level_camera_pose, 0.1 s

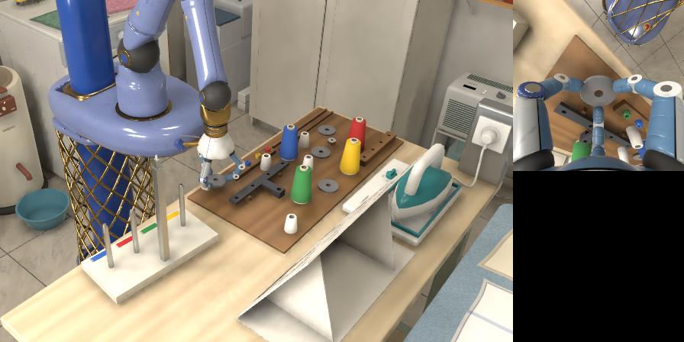R -73 880 1149, 0 100 0, 43 0 90, 48, tips 0 -33 135, 27 16 133, -27 16 133. Base. Camera 916, 2 59 80, 100 -4 0
R482720537500600500543500590048t500500500i500500500m500500500 B500500500

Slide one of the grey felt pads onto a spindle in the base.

R481717536500600500543500590033t500504498i494497498m506497498
